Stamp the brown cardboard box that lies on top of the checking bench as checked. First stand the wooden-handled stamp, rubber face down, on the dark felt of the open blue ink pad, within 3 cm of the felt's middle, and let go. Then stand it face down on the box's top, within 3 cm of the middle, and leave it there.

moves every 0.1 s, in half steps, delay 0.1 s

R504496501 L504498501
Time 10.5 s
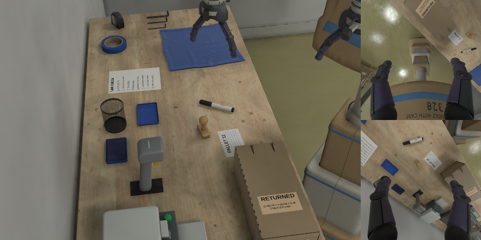C543 R516686528500600500579500438126t500426646i500574647e536599578 L593659460500600500421500562126t500575646i500426647e658588469

R504500501 L504502501
R504510499e501510494 L504512501e496516501
R504524499e503522494 L506524499e496530503
R504536501e503534495 L506536499e496542501
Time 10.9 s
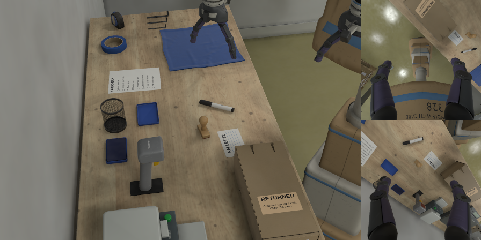C543 R516688528500600500579500438126t500426646i500574647e536600578 L593661461500600500421500562126t500575646i500426647e658589469

R504544501e499540496 L504544501e496546499
R504548501e497544494 L504550501e494546499
R504542499e499540494 L504544499e496544499
R504538499e499540496 L504540499e496544501
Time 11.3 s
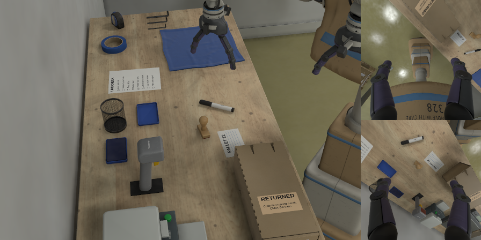C543 R516699528500600500579500438126t500426646i500574647e537608577 L593671461500600500421500562126t500575646i500426647e658597469

R504536501e499540496 L504538501e496544501
R504536501e499540496 L504536501e496542501
R504538501e499540496 L504538499e496544499
R504538499e499540496 L504538499e496544499
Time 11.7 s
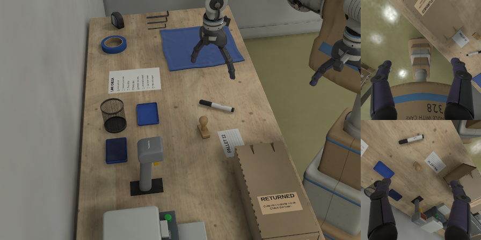C543 R517707528500600500579500438126t500426646i500574647e537617577 L593680460500600500421500562126t500575646i500426647e658606469

R504536499e499540496 L504538501e496544501
R502536500e499540496 L504538501e496544501
R502536502e501538496 L504536501e496544501
R504536501e501538496 L504536501e496542501
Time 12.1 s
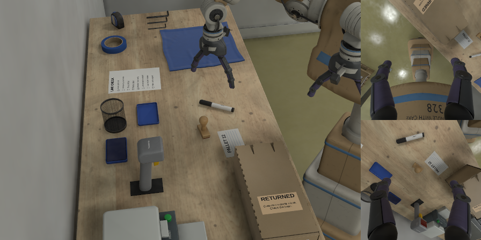C543 R516716528500600500579500438126t500426646i500574647e537625577 L593689460500600500421500562126t500575646i500426647e658615469

R504534501e501538496 L504534499e496542501
R504526499e504536497 L504528499e498542502
R504512499e504524497 L504514501e498530502
Re501508496
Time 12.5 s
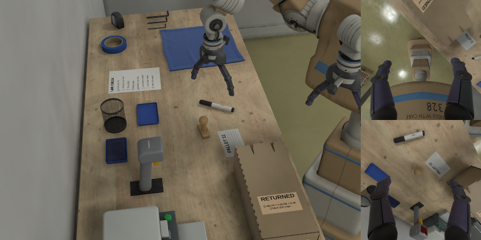C543 R517724528500600500579500438126t500426646i500574647e538634577 L593696460500600500421500562126t500575646i500426647e659625469

hold
L504500499
hold
hold
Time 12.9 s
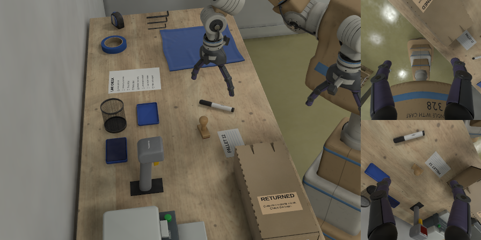C543 R517723528500600500579500438126t500426646i500574647e538634577 L593696460500600500421500562126t500575646i500426647e658625469

R501504504496498501500t500510500i500490500
R499510508492494501500t500512500i500488500
R495516511488488502500t500511500i500489500
R494522513486484502500t500508499i500490499
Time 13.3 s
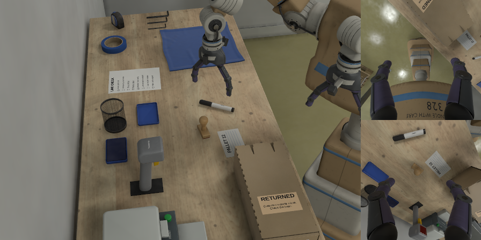C543 R516725529500600496581498441111t500436646i500563647e538635580 L593696460500600500421500562126t500575646i500426647e658625469

R492530515482480502500t500506500i500489500
R490534515478474503500t500505500i500489500
R490534515476470503500t500506500i500488500
R490534514474466504500t500507500i500489500
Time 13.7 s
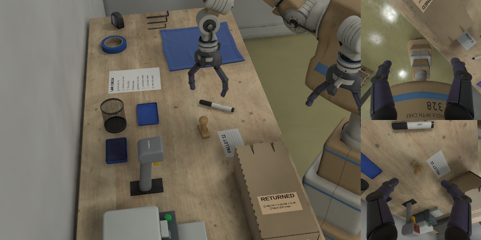C543 R513732532501598482590491456091t500443646i500551647e535644591 L593696460500600500421500562126t500575646i500426647e658625469

R489532512475466506500t500508500i500489500
R491528511475466506500t500508500i500488500
R491528509473464506500t500508500i500495500
R491526507471466508500t500508500i500495500
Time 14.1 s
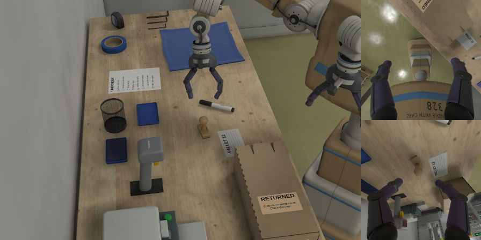C543 R510740534506592461598487487066t500454646i500537647e535662607 L593696460500600500421500562126t500575646i500426647e659625469

R493524509471468508500t500508500i500497500
R495522509473470508500t500505500i500499500
R493520507475474507500t500505499i500489498
R493518507477478507500t500504500i500499500
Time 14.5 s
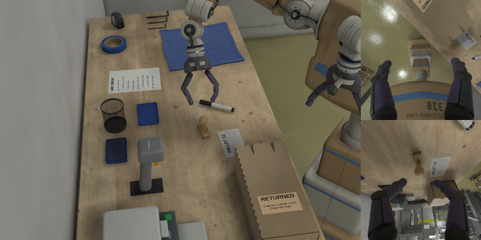C543 R508745535512583446599492509057t500462646i500535647e537664611 L593696460500600500421500562126t500575646i500426647e659625469

R495518507478482505500t500507499i500491498
R497516506480484505500t500502500i500504500
R497514505484488502500
R499512504486492502500i500505501
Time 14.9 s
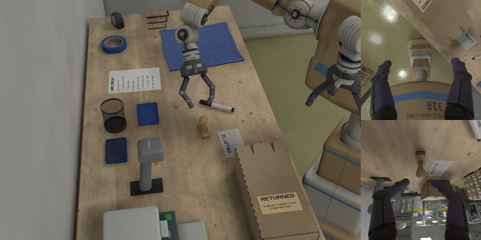C543 R506750536518574435597498525049t500466646i500531646e536668612 L593696461500600500421500562126t500575646i500426647e658625469

R500508502490494501500
R502504502494496503500
hold
hold
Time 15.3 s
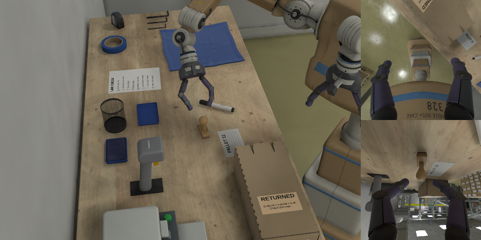C543 R506751536520571432596500528052t500466646i500534647e536670612 L593696460500600500421500562126t500575646i500426647e659625469

R502496500500500500500
hold
hold
hold
hold
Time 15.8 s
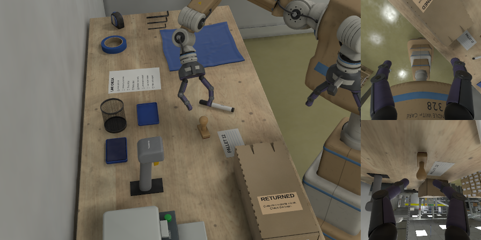C543 R506751536520571432596500528052t500466646i500534647e536670611 L593696460500600500421500562126t500575646i500426647e658625469

R506496501
R508494501
hold
hold
R504504497
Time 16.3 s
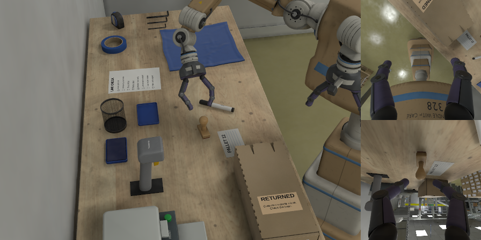C543 R506751536520571432596500528052t500466646i500534647e536669612 L593696460500600500421500562126t500575646i500426647e658625469

R505514493
R506526487
R508536483
R507542481500500500500
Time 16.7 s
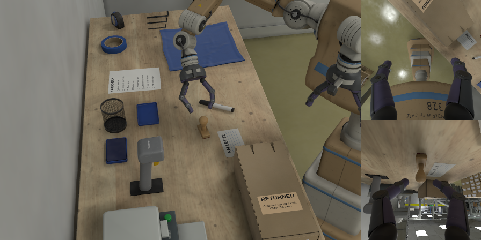C543 R507754534520571432596500528052t500466646i500534647e535672611 L593696460500600500421500562126t500575646i500426647e658625469

R509546479
R509544481
R508536483
R508528487
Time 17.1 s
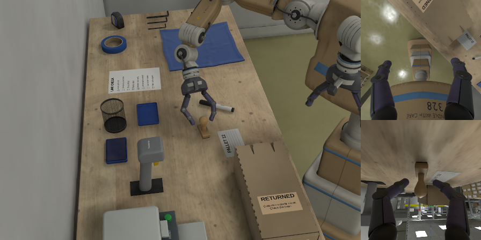C543 R508766529520570432596500528052t500466646i500534647e531682608 L593696460500600500421500562126t500575646i500426647e659625469

R507524489
R507516491
R503508495
R504502497
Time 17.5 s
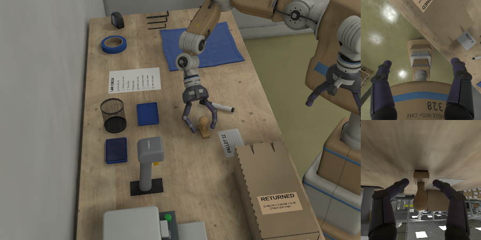C543 R509771527520570432596500528052t500466646i500534647e530686606 L593696460500600500421500562126t500575646i500426647e659625469

hold
hold
R502496502500498500500
hold
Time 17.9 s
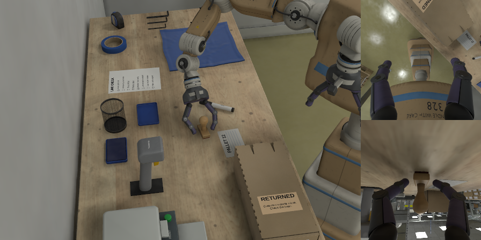C543 R509771527520571432596500528052t500466646i500534647e530686606 L593696460500600500421500562126t500575646i500426647e659625469

R504496499500500500500
R504496499
Rt500506500i500494500
Rt500512500i500488500
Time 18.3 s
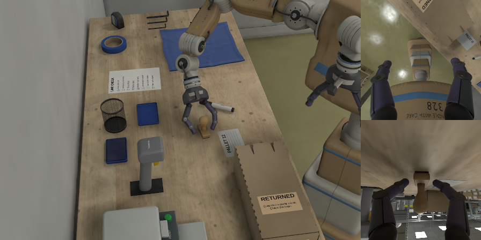C543 R509771527521571432596500529052t500466646i500534647e530687606 L593696460500600500421500562126t500575646i500426647e659625469

Ri500488500
Rt500511500i500488500
Rt500502500i500496499
Rt500509497i500485495
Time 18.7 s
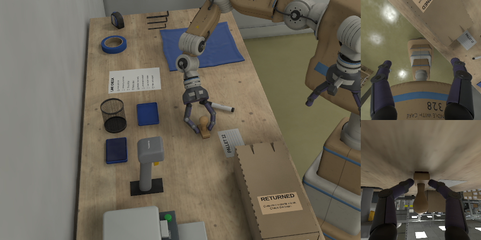C543 R509771527521571432596500529027t500478646i500522647e530687606 L593696460500600500421500562126t500575646i500426647e659625469

Rt500518493i500473488
Rt500523490i500468484
hold
Rt500523489i500468484
Rt500523490
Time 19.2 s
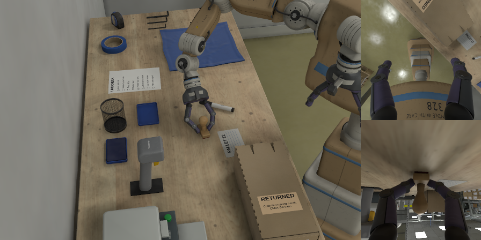C543 R509771527521571432596500529024t500480645i500520646e530687606 L593696460500600500421500562126t500575646i500426647e659625469

hold
Ri500467484
R502496500
R494490497502506500500
R483484490502512500500
R469474482502518502500
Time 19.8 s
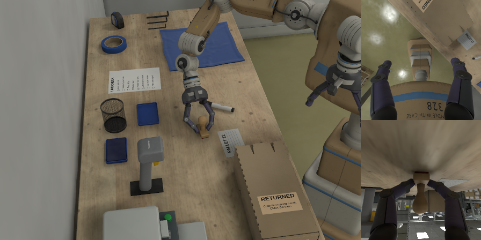C543 R507770526519571432597499526024t500480645i500520646e530687606 L593696460500600500421500562126t500575646i500426647e659625469

R454466474502526502500
R439468468502536502500
R426476464500542500500
R422482464498544500500
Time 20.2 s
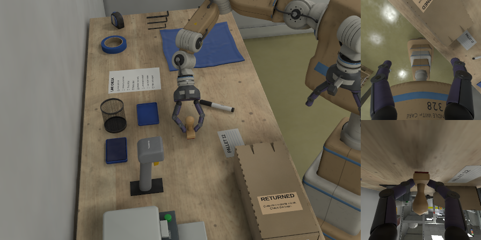C543 R495765520503572431600500504024t500480645i500520646e529687605 L593696460500600500421500562126t500575646i500426647e659625469

R420484464498546500500
R423486468498546500500
R421486470498548500500
R424488474500546500500
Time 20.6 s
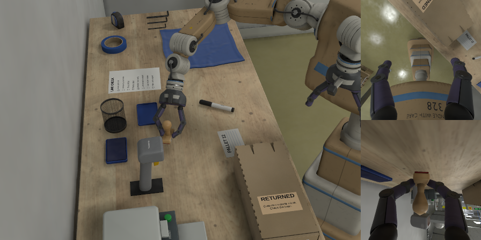C543 R477763513481571432596498471024t500480645i500520646e527694600 L593696460500600500421500562126t500575646i500426647e659625469

R426488476500546500500
R426490478500548500500
R427490482502548500500
R429494485502548500500
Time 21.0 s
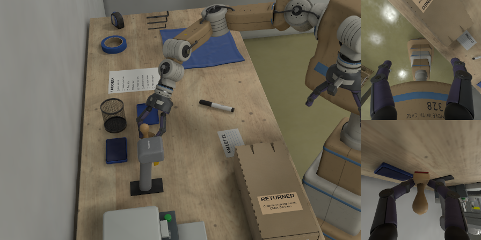C543 R459761508460571443580497440024t500480645i500520646e524701590 L593696460500600500421500562126t500575646i500426647e659625469

R432496489502548500500
R439502494502546500500
R449506497502544502500
R460510499505542503500
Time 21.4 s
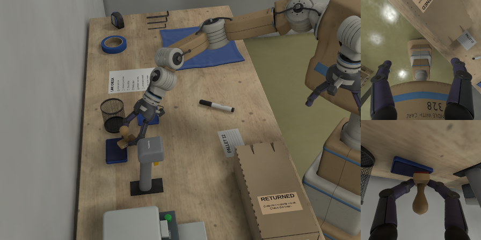C543 R442762506443573462553496415024t500480645i500520646e521706573 L593696460500600500421500562126t500575646i500426647e659625469

R470512502505538505500
R478510501503530506500
R486508500501522506500
R492504501501514504500
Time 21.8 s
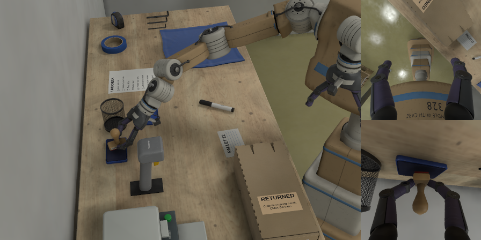C543 R436765506434571477532499405024t500480645i500520646e522708564 L593696460500600500421500562126t500575646i500426647e659625469

R496502503503508504500
hold
hold
hold
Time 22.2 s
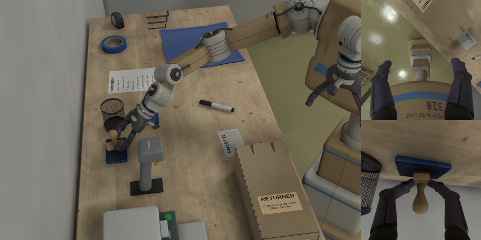C543 R435766506432571480529500404024t500480645i500520646e522709562 L593696460500600500421500562126t500575646i500426647e659625469

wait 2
R504498501
R504502501
R506504501
R506506501
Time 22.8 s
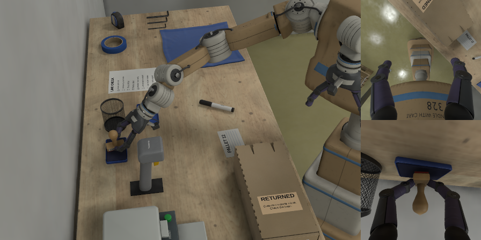C543 R435767506432571480529500404024t500480645i500520646e522709562 L593696460500600500421500562126t500575646i500426647e659625469

R504506501
R504504499
R504506499
R504510501
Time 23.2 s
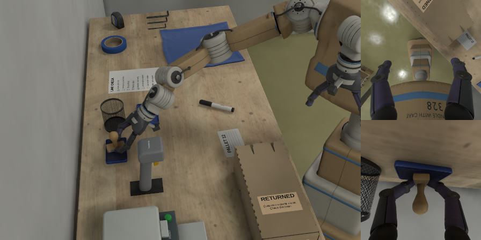C543 R435768506432570480529500404024t500480645i500520646e522710562 L593696460500600500421500562126t500575646i500426647e659625469

R504496501500500500500
hold
hold
hold
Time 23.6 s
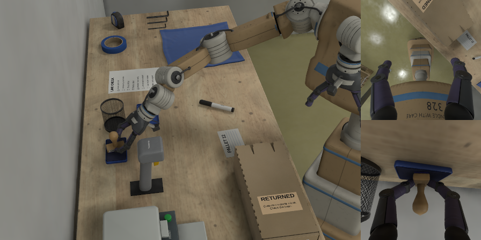C543 R435768506432570480528500404024t500480645i500520646e522710562 L593696460500600500421500562126t500575646i500426647e658625469

hold
hold
Rt500521491i500471487
R504498501500500498500t500510497i500486496
Rt500499500i500500501
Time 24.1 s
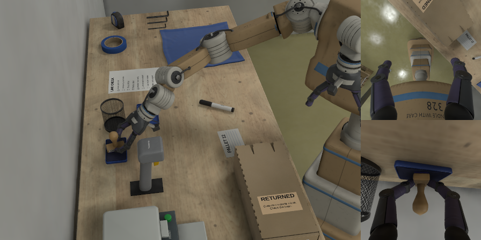C543 R435768506432570480528500404024t500480645i500520646e522710562 L593696460500600500421500562126t500575646i500426647e659625469

R506498499t500497500i500502500
Rt500496500i500504500
Rt500487500i500513499
R504494501t500486500i500515500
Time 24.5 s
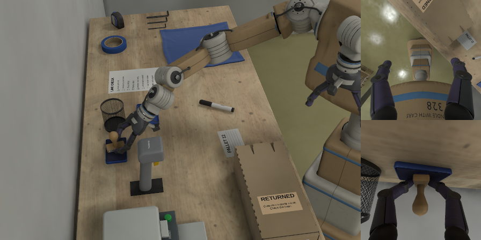C543 R435769506433571480528500404031t500476645i500524646e522710561 L593696460500600500421500562126t500575646i500426647e659625469

Ri500511500
Rt500496500i500505500
Ri500501500
hold
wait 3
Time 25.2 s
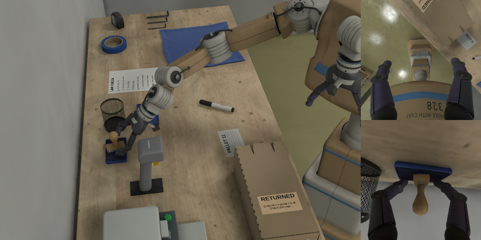C543 R435768506433571480528500404056t500463646i500536646e522710561 L593696460500600500421500562126t500575646i500426647e659625469

hold
R506494501
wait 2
R502494502t500502500i500498500
Rt500512500i500488500
R502494500
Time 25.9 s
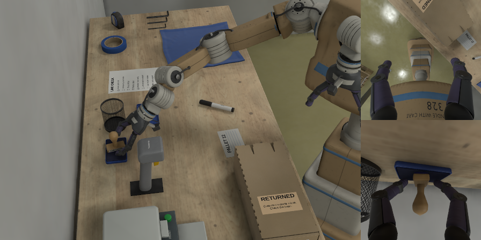C543 R435768506433571480528500404056t500464646i500536646e522709562 L593696460500600500421500562126t500575646i500426647e659625469

R502494500t500511500i500488500
Rt500511500i500488500
Rt500503500i500495499
Rt500510497i500485495
